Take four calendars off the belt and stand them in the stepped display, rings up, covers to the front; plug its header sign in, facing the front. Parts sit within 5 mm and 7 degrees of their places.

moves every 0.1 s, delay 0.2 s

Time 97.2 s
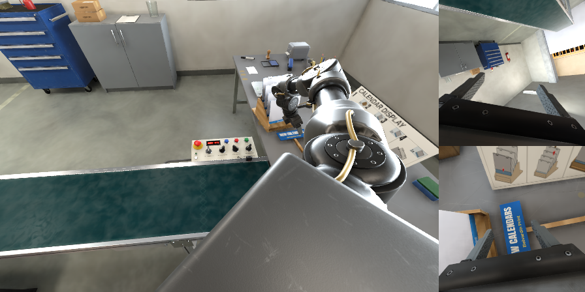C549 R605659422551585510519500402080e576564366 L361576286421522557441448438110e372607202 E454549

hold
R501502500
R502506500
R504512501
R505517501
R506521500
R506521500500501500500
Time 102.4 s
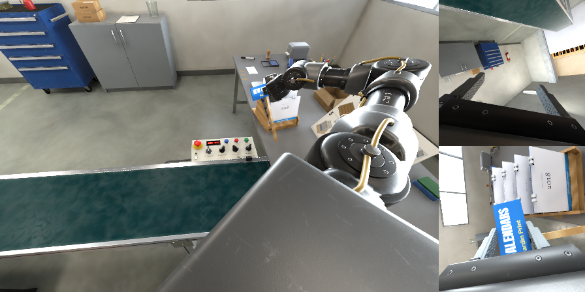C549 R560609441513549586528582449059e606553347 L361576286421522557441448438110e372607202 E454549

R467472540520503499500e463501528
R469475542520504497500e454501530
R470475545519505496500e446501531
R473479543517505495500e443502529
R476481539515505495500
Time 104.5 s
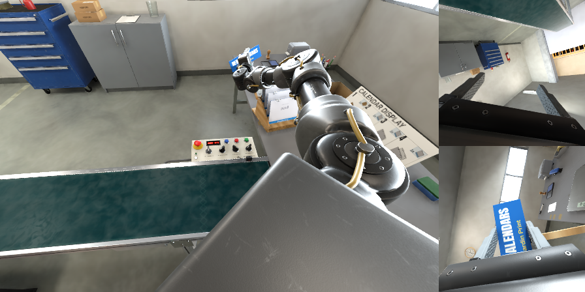C549 R541590485525492596541591496059e561559372 L361576286421522557441448438110e372607202 E454549

R530509510497499496500
R521510507498499497500
R513511504499499498500
R504511501499500499500
R501509500
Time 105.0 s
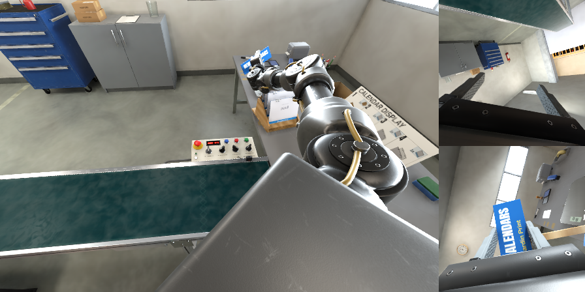C549 R556594490523495597547588494059e564562370 L361576286421522557441448438110e372607202 E454549

R498505502
R498502504
R498502505
R500501505500500501500
R502499502501500503500
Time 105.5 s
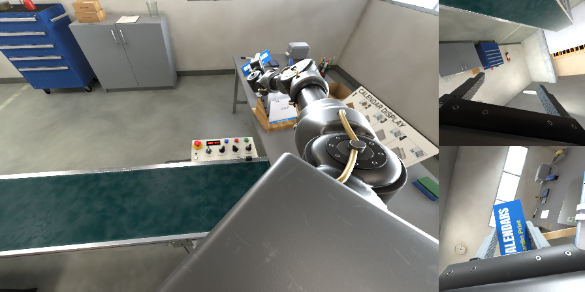C549 R556597491523495597548588493059e562565371 L361576286421522557441448438110e372607202 E454549

R504497499502500505500
R512495496503501509500
R521493496503501512500
R531493496503501515500
R535494496504501516500
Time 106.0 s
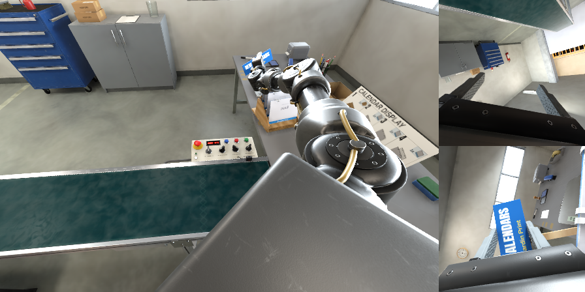C549 R559596491525496597541591493059e563565370 L361576286421522557441448438110e372607202 E454549

R536496495504502516500
R536497496504502516500
R535499495503501515500
R534501495504501514500
R527502496503501511500
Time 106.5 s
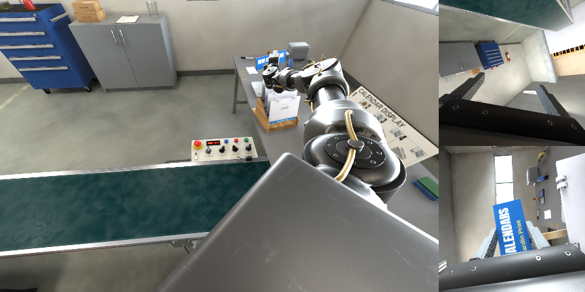C549 R577594488528499596515599496059e575563367 L361576286421522557441448438110e372607202 E454549

R518502497502500507500
R509500499502500503500
R503500499501500501500
R501499500
hold
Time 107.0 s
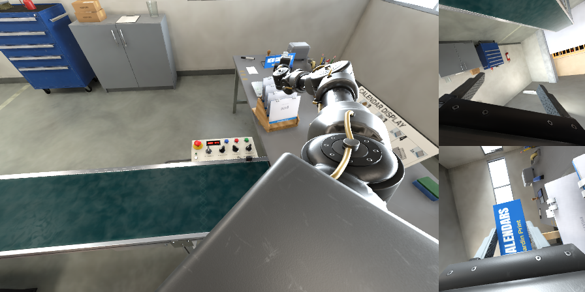C549 R587595486528501596500600499059e581563364 L361576286421522557441448438110e372607202 E454549

hold
R500501500
R500504499502500499500
R501509499
R501512499501500500514
R502513500501500500507
R501511500
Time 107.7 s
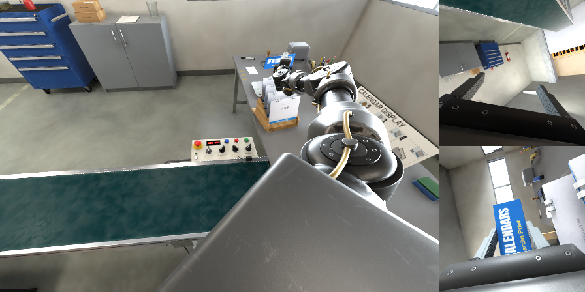C549 R587597486528500596500600500059e581564364 L361576286421522557441448438110e372607202 E454549

R501507499
R500502499499500499500
R499501501495500498500
R499500502491500497500
R499502503487500496500
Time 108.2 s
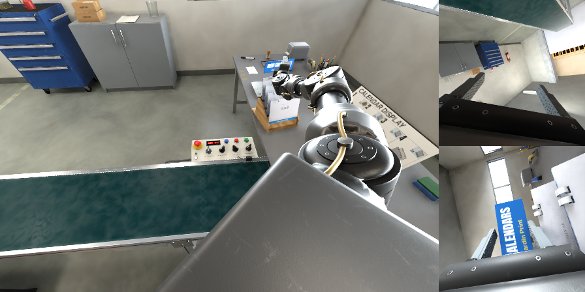C549 R588602486528500596500600500066e579567364 L361576286421522557441448438110e372607202 E454549

R499503504484500495500
R498505504482500495500
R498505503481500495500
R498505502482500495500
R499504501485500496500
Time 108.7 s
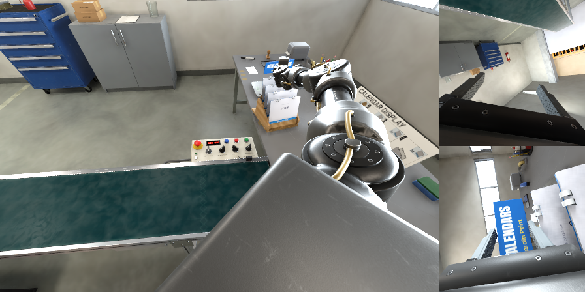C549 R587603488528520594507597477066e579562365 L361576286421522557441448438110e372607202 E454549

R500501498490500498500
R501499494495500499514
R503496491
R504493489
R505489486
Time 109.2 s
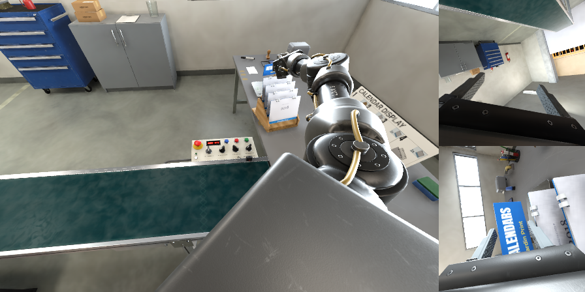C549 R587605487530539587512589457066e577558366 L361576286421522557441448438110e373607201 E454549

R505487483
R506482480
R507478477
R506474474
R502471473
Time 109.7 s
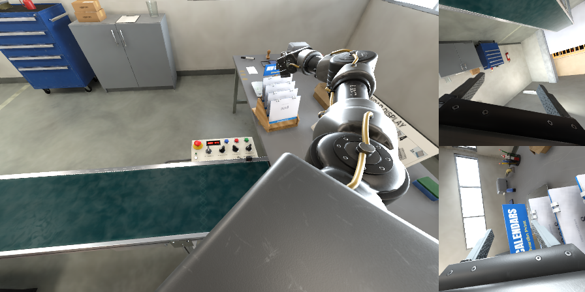C549 R589599480530539587512589456080e589554360 L361576286421522557441448438110e372607201 E454549

R498469473
R495469475
R495475482
R496484488
R497493495
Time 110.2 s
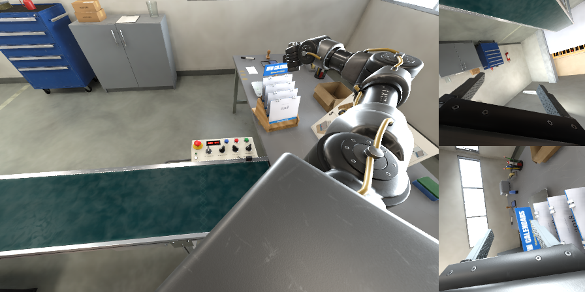C549 R589585467530538587512589457080e603552350 L361576286421522557441448438110e372607202 E454549

R499497498
hold
hold
R500500500
hold
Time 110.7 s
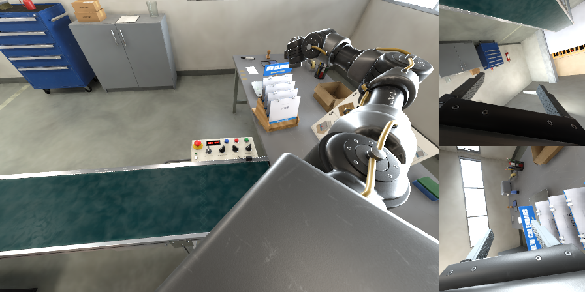C549 R588580463530539587512589456080e605552348 L361576286421522557441448438110e372607202 E454549

hold
hold
hold
hold
hold
